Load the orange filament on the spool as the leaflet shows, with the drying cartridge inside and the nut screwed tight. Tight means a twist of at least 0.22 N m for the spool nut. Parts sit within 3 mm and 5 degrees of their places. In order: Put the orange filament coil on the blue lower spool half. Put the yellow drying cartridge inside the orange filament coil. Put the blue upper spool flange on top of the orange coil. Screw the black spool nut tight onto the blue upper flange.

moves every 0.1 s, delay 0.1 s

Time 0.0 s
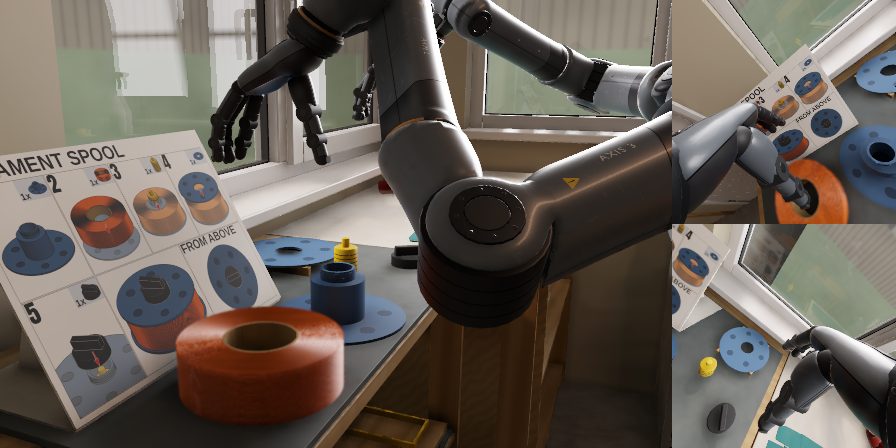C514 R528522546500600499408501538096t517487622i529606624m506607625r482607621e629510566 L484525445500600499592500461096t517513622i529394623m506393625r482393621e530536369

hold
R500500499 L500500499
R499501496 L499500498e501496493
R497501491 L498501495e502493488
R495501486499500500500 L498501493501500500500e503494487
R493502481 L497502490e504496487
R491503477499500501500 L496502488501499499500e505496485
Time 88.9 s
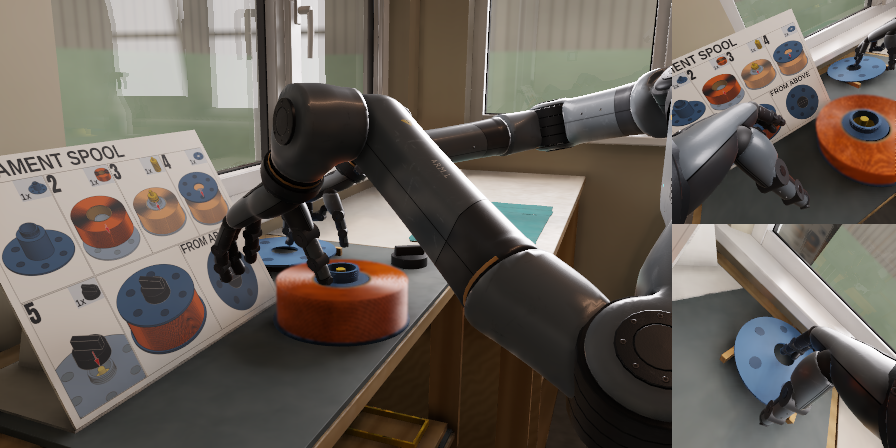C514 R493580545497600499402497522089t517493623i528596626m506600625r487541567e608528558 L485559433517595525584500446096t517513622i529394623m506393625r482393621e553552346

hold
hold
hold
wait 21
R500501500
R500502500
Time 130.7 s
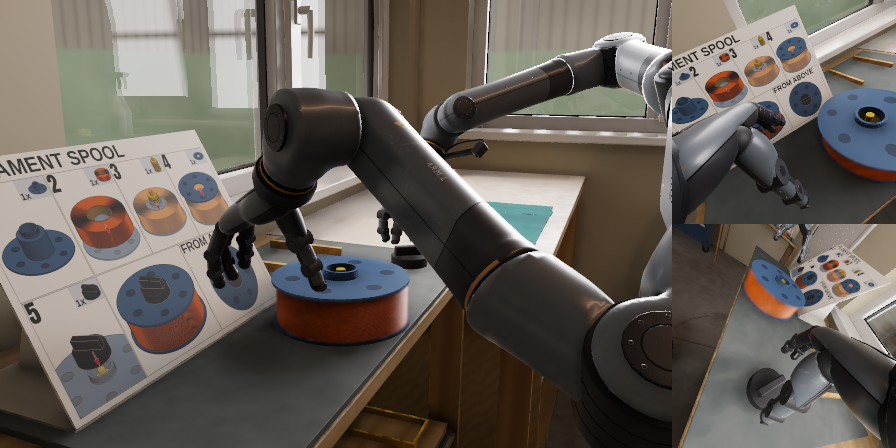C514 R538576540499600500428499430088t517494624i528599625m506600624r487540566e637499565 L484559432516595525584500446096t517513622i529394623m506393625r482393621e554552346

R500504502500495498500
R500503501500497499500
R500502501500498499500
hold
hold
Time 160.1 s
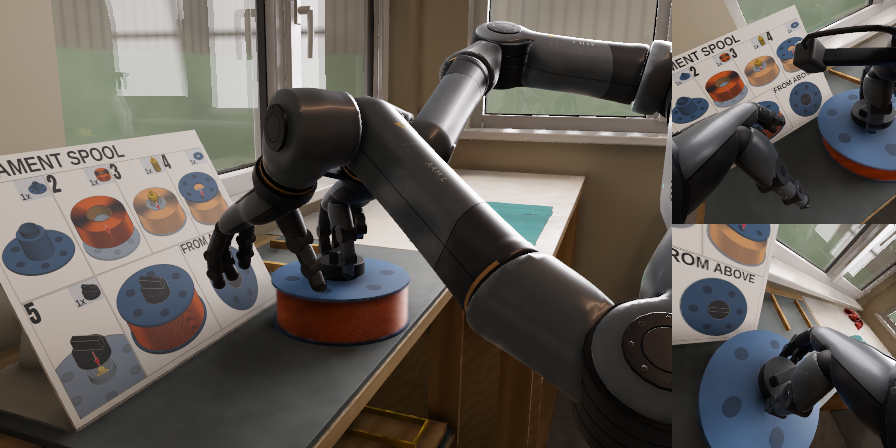C514 R504569473500600499479501598060t517506623i527582624m506583624r486543556e567498514 L484559432516595525584500446096t517513622i529394623m506393625r482393621e553552346

R500501501500514500500
R500501501500512500500e498499491
R500501501499509500500
R500501501499507500500e499494493
R501501501500505500500
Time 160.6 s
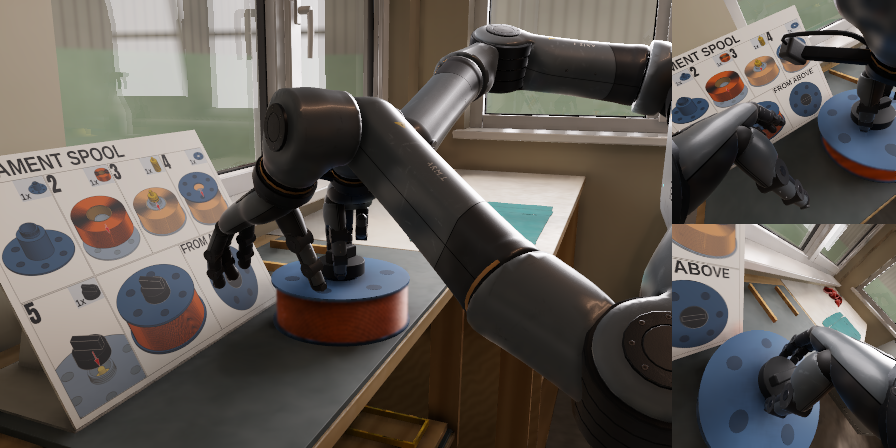C514 R504569473500600500501500600060t517506623i527583625m506583624r486543556e566497509 L484559432516595525584500446096t517513622i529394623m506393625r482393621e554552346

hold
hold
R500501501499500500500
hold
hold
hold
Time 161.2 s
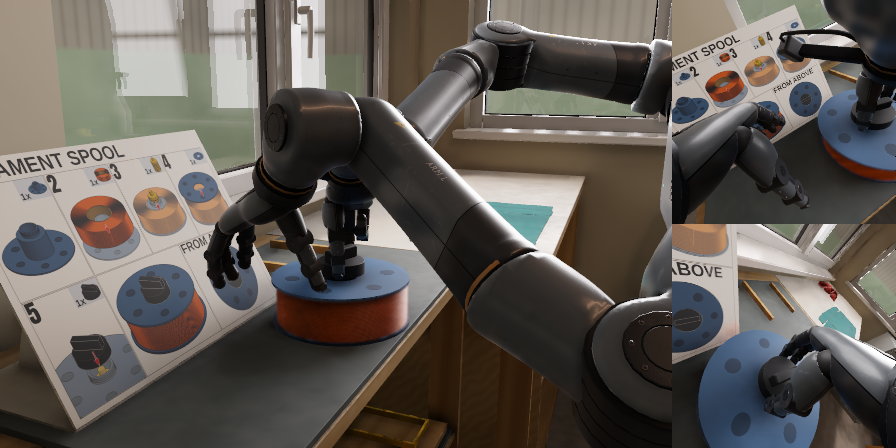C514 R504569473499600500505500600060t517506624i527583625m506583625r486543556e566497509 L484559432516595525584500446096t517513622i529394623m506393625r482393621e554552346

hold
Rt500520499i501492500m499492499
Ri501492500m499492499
Ri501492499m499492499
Ri501492499m499492499
Ri501493499m499492499
Rt501519499i501493500m499492499
Rt501520499i501493500m499492499
Ri501493500m499492499
Ri501492500m499492499
Ri501492500m499492499
Ri501492500m499492499
Ri501492500m499492500
Ri501492500m499492500
Ri501492499m499492499
Ri501492500m499492499
Rt500519499i501493500m499492499
Ri501493500m499492499
Rt500520499i501493499m499492499
Ri501493499m499492499
Ri501493499m499492499
Ri501493500m499492499
Rt500511500i500496500m499495500
Rt500501500i500499500m500499500
Rt500499500i500501500m500501500
Rt500499500i500502500m500502500
Rt500499500i500503500m500502500
Rt500498500i500503500m500503500
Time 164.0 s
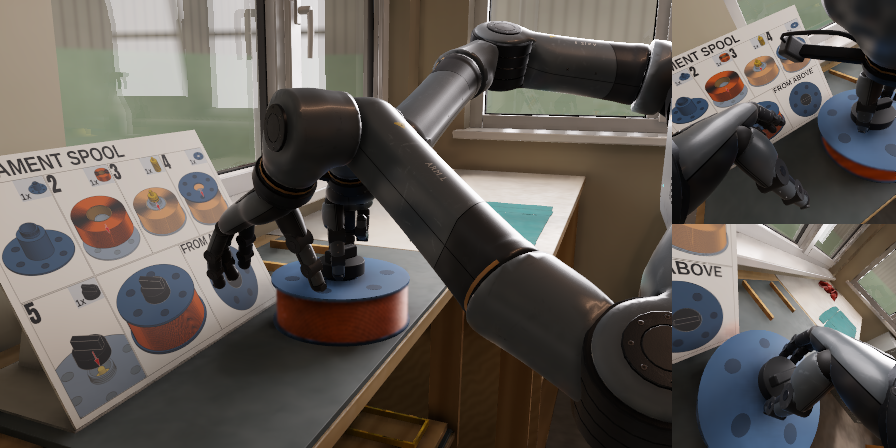C514 R504570473500600499504501600064t517503623i527584625m506585625r486543556e566497509 L484559432516595525584500446096t517513622i529394623m506393625r482393621e553552346

Rt500493500i501509500m500509500r500499503
Rt500490500i501512500m500512500r500499505
Rt500494500r500499505
Rr500499505
Rt500501500r500499505
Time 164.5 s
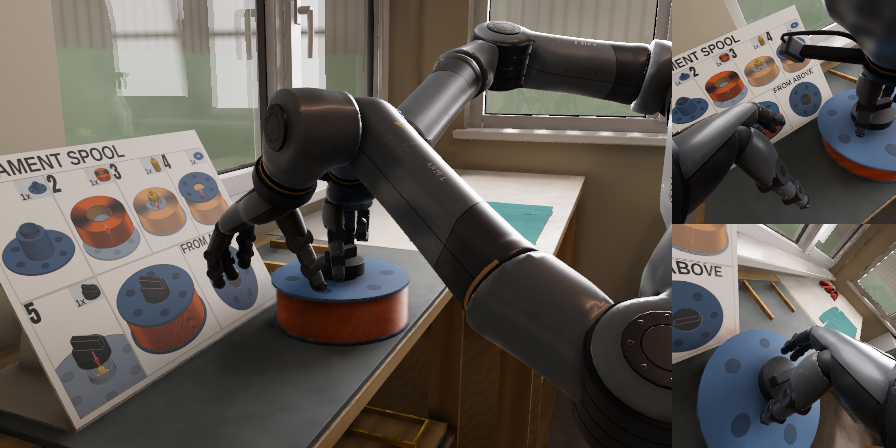C514 R504570473499600499504501600086t517495623i528597625m506597625r487542562e566497509 L484559432516595525584500446096t517513622i529394623m506393625r482393621e553552346

Rr500499504
Rr500499503
hold
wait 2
R501500500500499500500
R500500500500497500500
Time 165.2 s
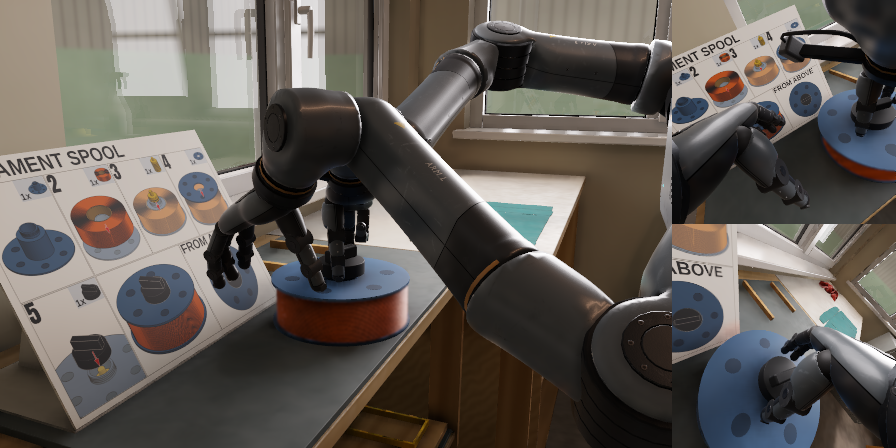C514 R504570473499600499504501600085t517495623i528597625m506598625r487540566e566497509 L484559432516595525584500446096t517513622i529394623m506393625r482393621e554552346

R500500501500495500500
R500500500500493500500e502494503
R500500500500490500500
R500499500500488500500
R500500500500486500500
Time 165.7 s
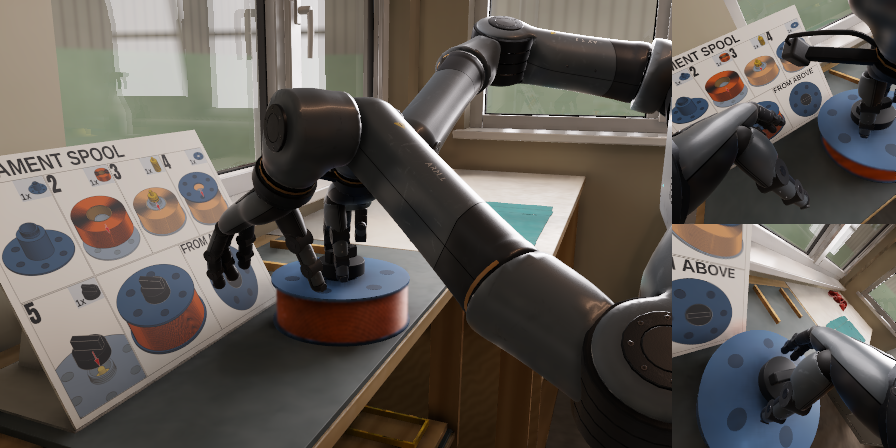C514 R504570473500600499488501599085t517495623i528597625m506598625r487540566e567495511 L484559432516595525584500446096t517513622i529394623m506393625r482393621e553552346

R500500500500484500500
R500500500500482500500
R500499499500481500500
R500499499500481500500
R500499500500482500500e507492513
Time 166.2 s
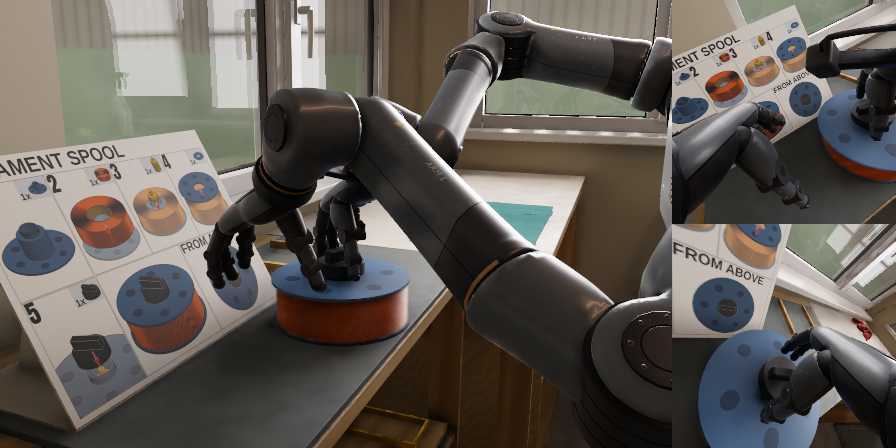C514 R504569473500600500457500590085t517495623i528597625m506598625r487540566e570492518 L484559432516595525584500446096t517513622i529394623m506393625r482393621e553552346

R500499501499482500500
R500500500499481500500
R500501500500481500500
R499500500500482501500
R499500500500482501500
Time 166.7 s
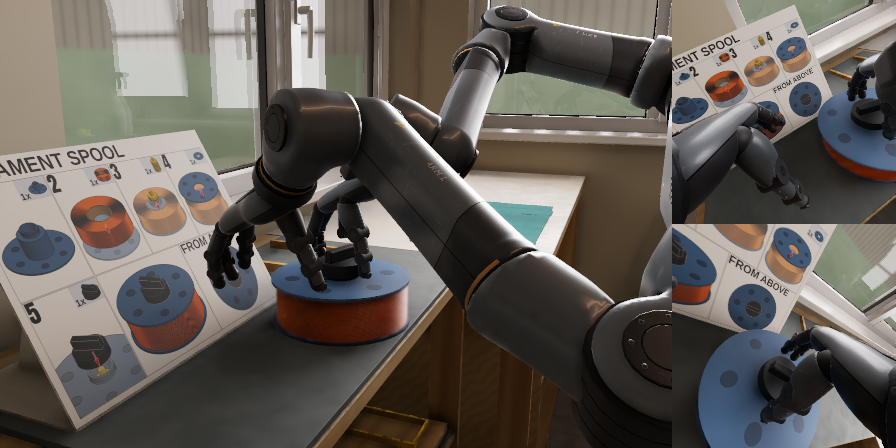C514 R504569473500600500431501572085t517495623i528597625m506598625r487540566e573490524 L484559432516595525584500446096t517513622i529394623m506393625r482393621e554552346

R500500500500481500500e508496512
R501500500499481500500
R500499500499482500500
R500500499500482500500
R500500499500482500500
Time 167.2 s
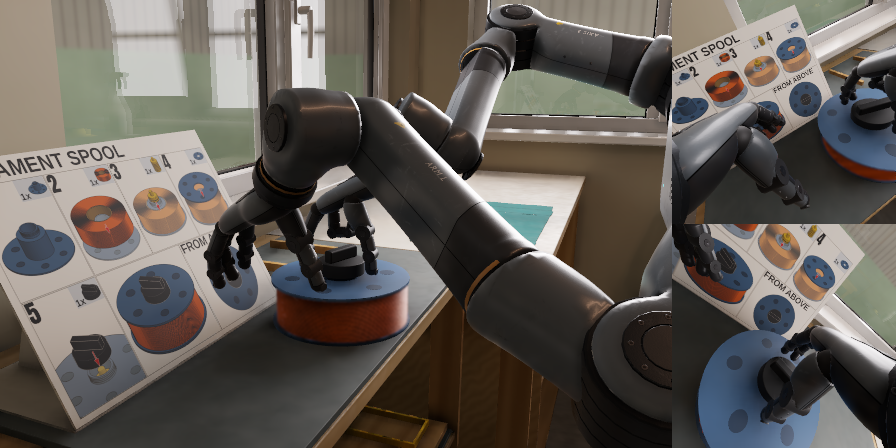C514 R504569473500600500409500541086t517495623i528597625m506598625r487540566e578489532 L484559432516595525584500446096t517513622i529394623m506393625r482393621e554552346

R500500499500481500500e508498510
R500500500500481500500
R500499500499482500500
R500499500499482500500
R500500500499482500500
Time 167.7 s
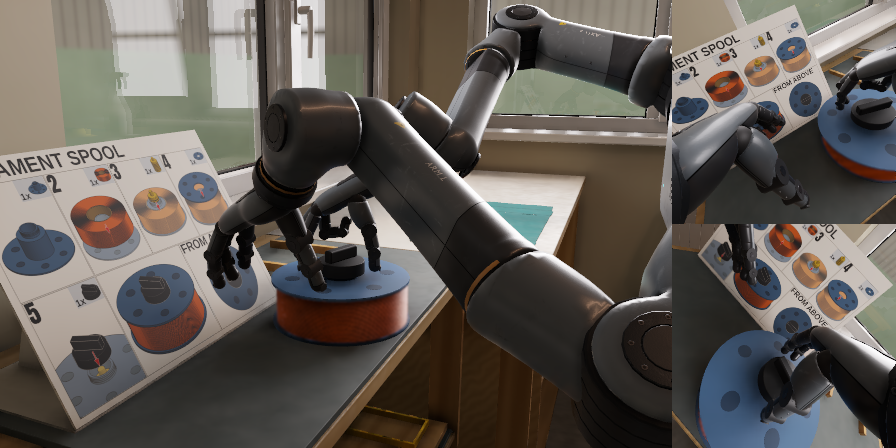C514 R504569473500600500400500508086t517495623i528597625m506598625r487540566e583489538 L484559432516595525584500446096t517513622i529394623m506393625r482393621e554552346

R501500500500482500500
R501500501500482500500e507496506
R501500500500481500500
R500499500500481500500
R500499500499482500500
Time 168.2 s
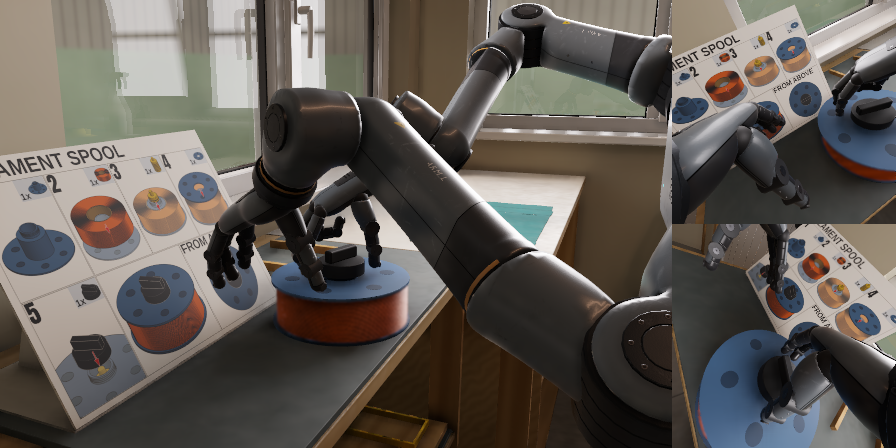C514 R504569473501600500404501473086t517495623i528597625m506598625r487540566e586488541 L484559432516595525584500446096t517513622i529394623m506393625r482393621e554552346

R501500500499482500500
R501500500500481500500
R501500500500481500500
R500500500500482500500e498490493
R500500500500482500500
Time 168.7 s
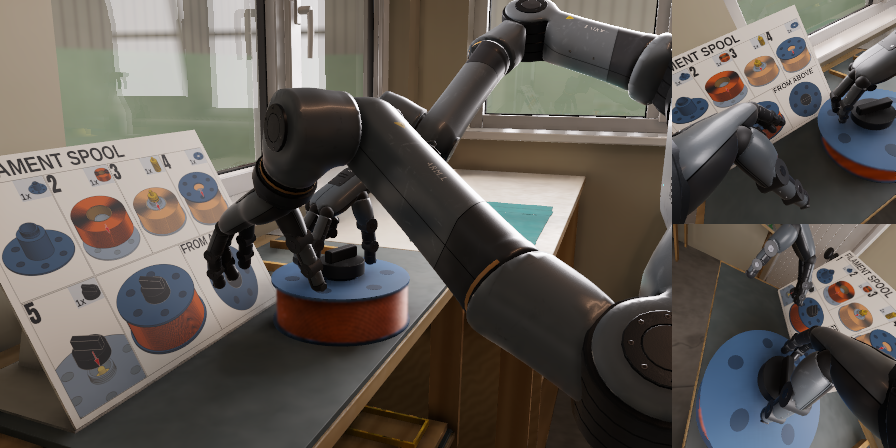C514 R505569473501600500419500442086t517495623i528597625m506598625r487540566e587484540 L484559432516595525584500446096t517513622i529394623m506393625r482393621e554552346

R499499500500481500500
R500500500501481500500
R501500500501481500500
R501500500500482499500
R501499500500484499500
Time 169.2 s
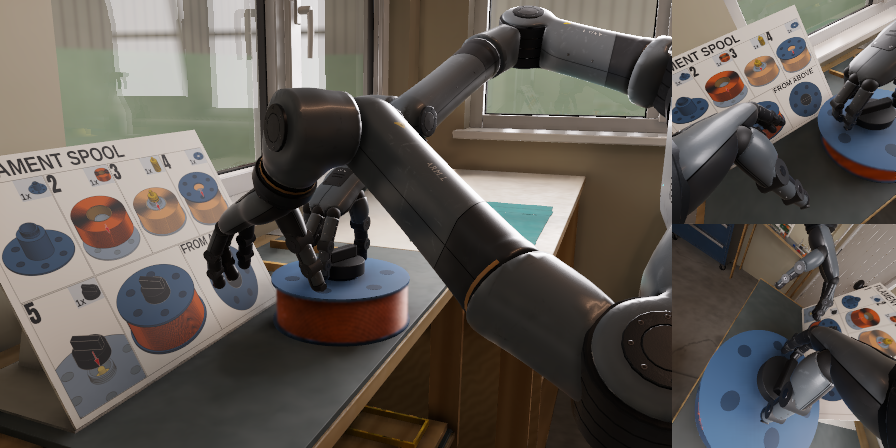C514 R504569473500600500440501420086t517495623i528597625m506598625r487540566e586488541 L484559432516595525584500446096t517513622i529394623m506393625r482393621e554552346

R500499499500486500500
R500500499500489500500
R500500500500491500500
R500500501500493500500
R500500500500496500500
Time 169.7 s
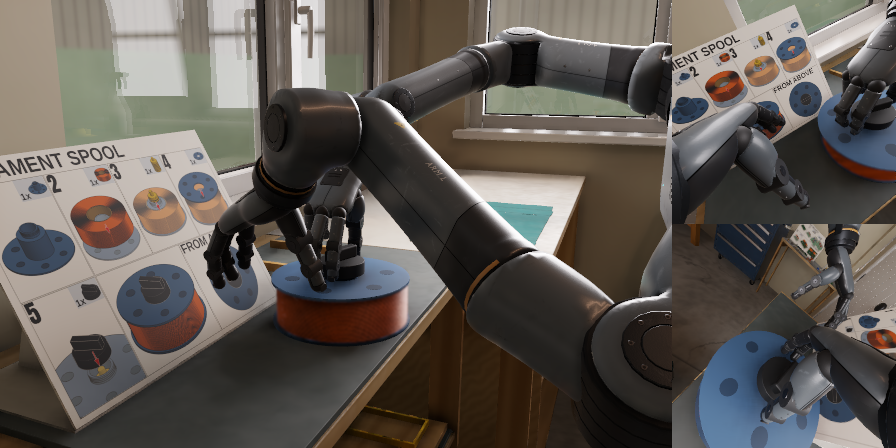C514 R504569473501600500461501408086t517495623i528597625m506598625r487540566e584498542 L484559432516595525584500446096t517513622i529394623m506393625r482393621e554552346

Re499497498
hold
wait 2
Rt500501500i500499500
Rt500506500i499495500m500495500
R500501501
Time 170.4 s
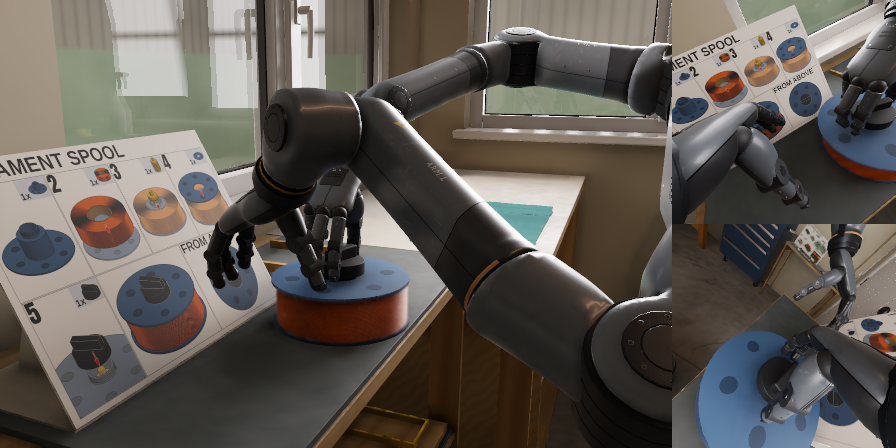C514 R504569473501600500462501408085t517495623i528597625m506598625r487540566e583497542 L484559432516595525584500446096t517513622i529394623m506393625r482393621e554552346

Rt500505500i500495500m500495500
Rt500505500i499495500m500495500
Rt500505500i499495500m500495500
Rt500505500i499495500m500495500
Rt499500500i500495500m500495500
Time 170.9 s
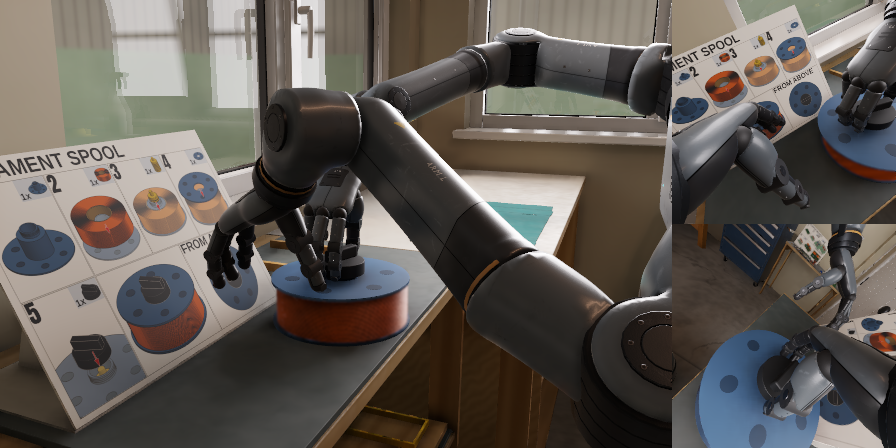C514 R504569473501600500462501408069t517503624i527589625m506590625r487540566e583497542 L484559432516595525584500446096t517513622i529394623m506393625r482393621e553552346

Ri500495500m500495500
Rt500499500i500495500m500495500
Ri500499500m500495500
Rm500499500
Rt500509500i500497500m500498499r500500499
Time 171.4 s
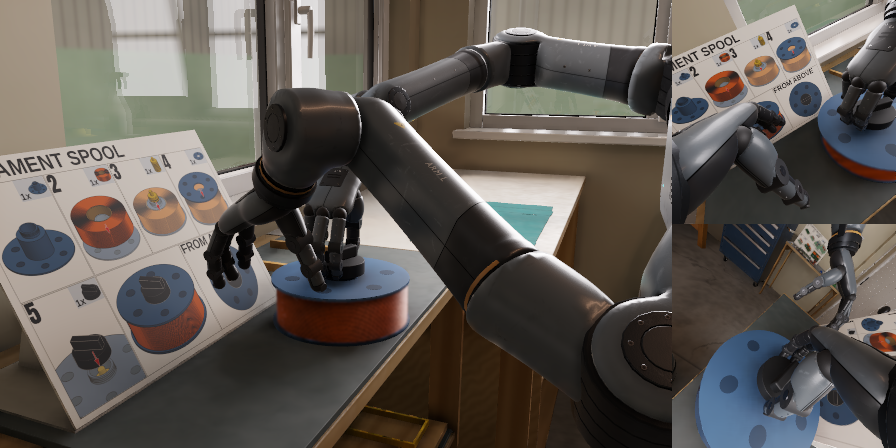C514 R504569473501600500462501408064t517503623i527584625m506583625r487540566e583497542 L484559432516595525584500446096t517513622i529394623m506393625r482393621e554552346

Rt500516500i499493500m500494499r500500497
Rt500521499i499490499m500491498
Rr500500497
Rt501520499i499489499m500490498r500500497
R500500500
R501501500r500500497
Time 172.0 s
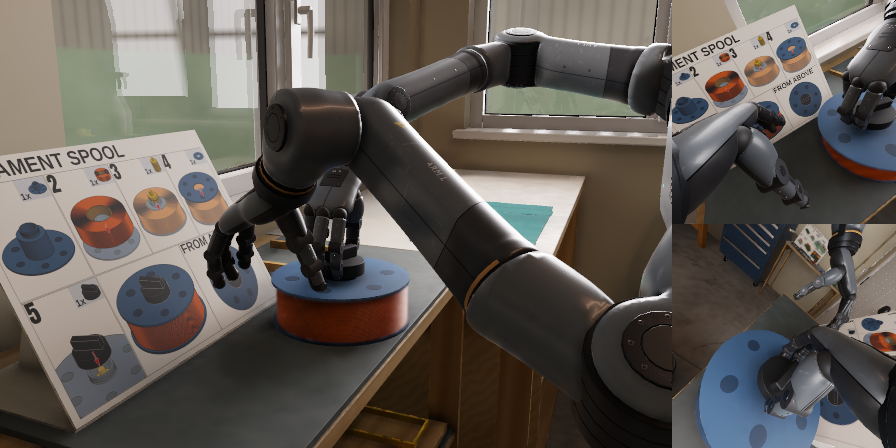C514 R505569473501600500462501408060t517505623i527582625m506582624r487540562e583497542 L484559432516595525584500446096t517513622i529394623m506393625r482393621e554552346

hold
Rr500501497
R501501500
hold
Rr500501498
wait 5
R501500500500502500500
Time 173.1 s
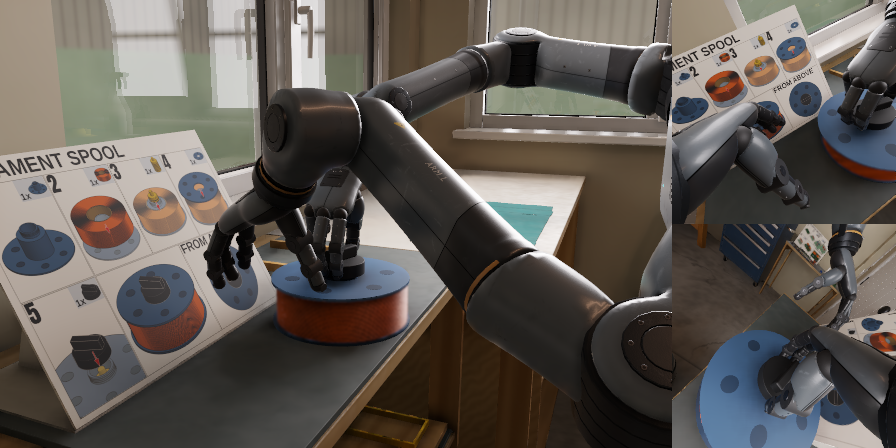C514 R505570473501600500462501408060t516505623i527582625m506582624r487542556e583497542 L484559432516595525584500446096t517513622i529394623m506393625r482393621e554552346

R501500500500504500500
R500500500500506500500
R500500500500508500500
R500500500500511500500
R500500499500514500500
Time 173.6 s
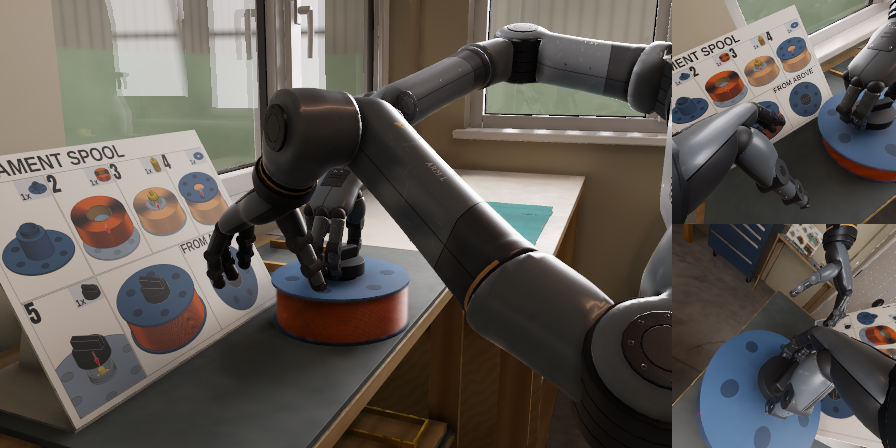C514 R505569473501600500452501412060t516505623i527582625m506583624r487542556e585494542 L484559432516595525584500446096t517513622i529394623m506393625r482393621e554552346

R500500499500516500500t504520499r500501500
R501500499500518501500e502473491
R501500499500519501500
R501500499500518500500
R501500499500518500500e500482489
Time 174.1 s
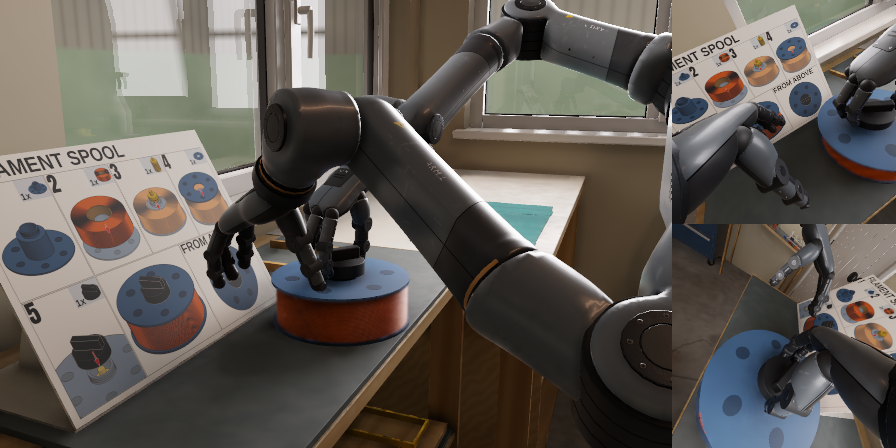C514 R505570473501600500427501432060t516505623i527582625m506582624r486543556e586481538 L484559432517595525584500446096t517513622i529394623m506393625r482393621e553552346

R501500499500519500500
R501501499500519500500
R501501499500519500500
R501501499500519500500
R501501500500519500500e498507502
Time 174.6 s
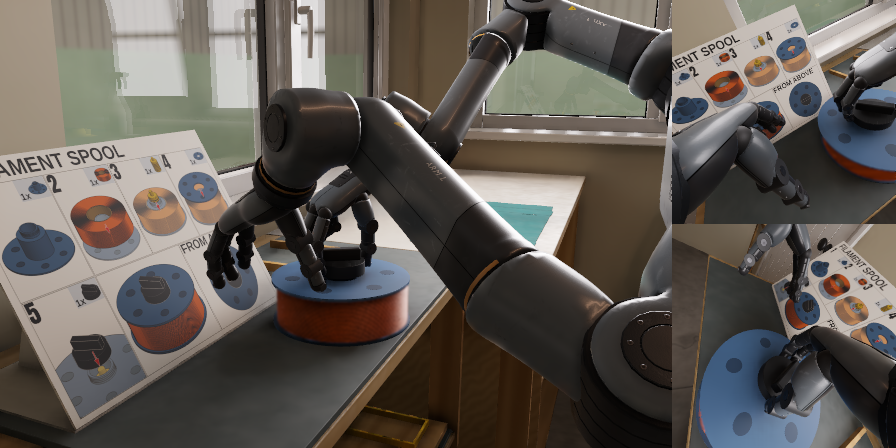C514 R505570473501600500408501461060t516505623i527582625m506582624r486543556e586482538 L484559432516595525584500446096t517513622i529394623m506393625r482393621e553552346

R501501500500519500500
R501501500500518500500
R501501500500518500500
R501501500500519500500e493502493
R501501500500519500500
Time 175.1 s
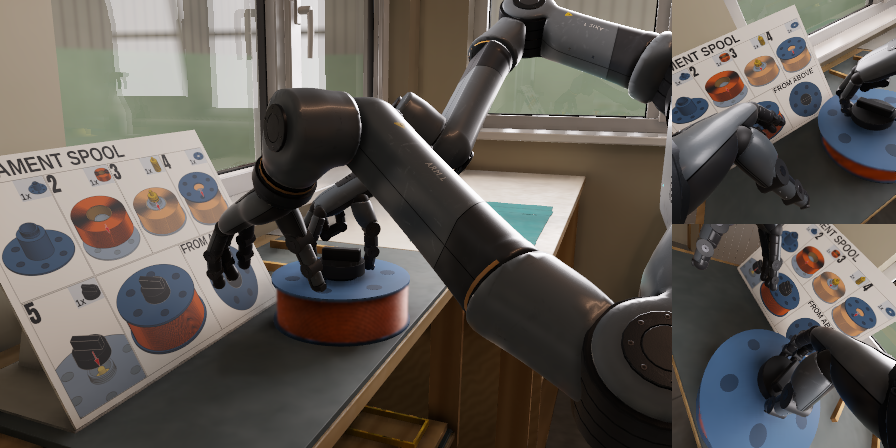C514 R504570473501600499400501494060t517505624i527582625m506582624r486543556e584484537 L484559432516595525584500446096t517513622i529394623m506393625r482393621e554552346

R501501500500519500500
R501501500501519500500
R501501499501519500500e491499487
R501500500500519500500
R501500500500519500500
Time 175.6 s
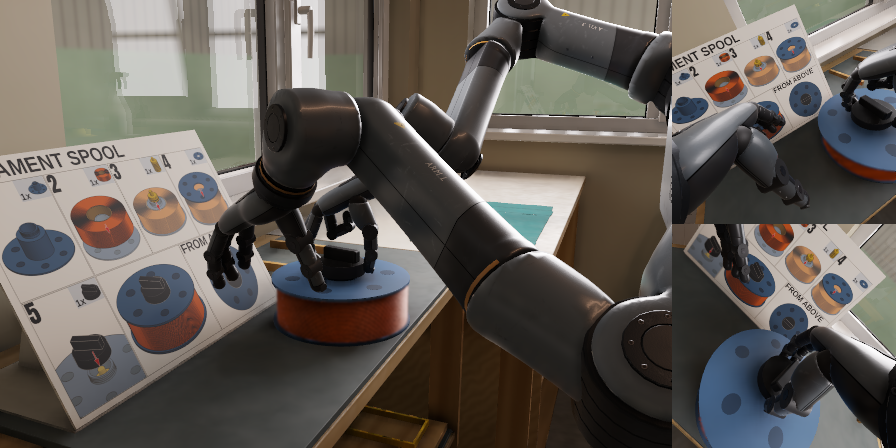C514 R504570473500600499403500526060t517506624i527582625m506582624r486543556e581484533 L484559432516595525584500446096t517513622i529394623m506393625r482393621e554552346

R500500500500519499500
R500500500501519499500
R500500500501519500500e491499484
R501500500500518500500t500520499
R500501500500518500500
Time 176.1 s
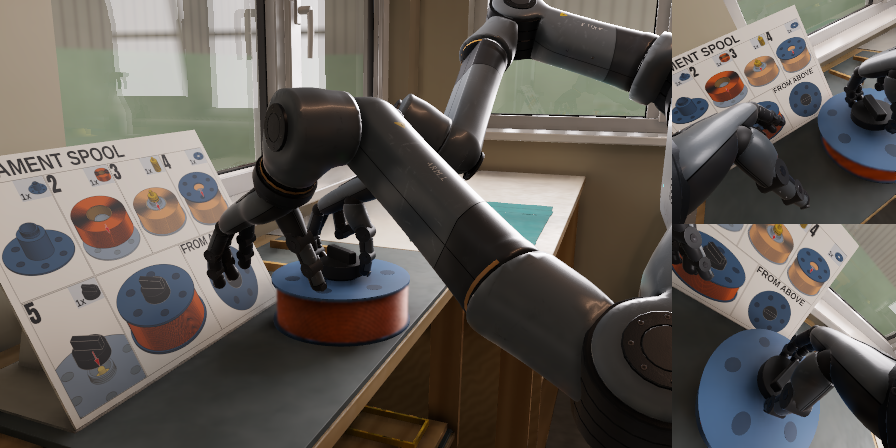C514 R504570473500600499420501560060t518505624i527582625m506582624r486543556e575484525 L484559432516595525584500446096t517513622i529394623m506393625r482393621e553552346

R500501500500519500500
R501501500501519500500
R501501501500519500500
R501501501500518499500e493503486
R501501500500518499500
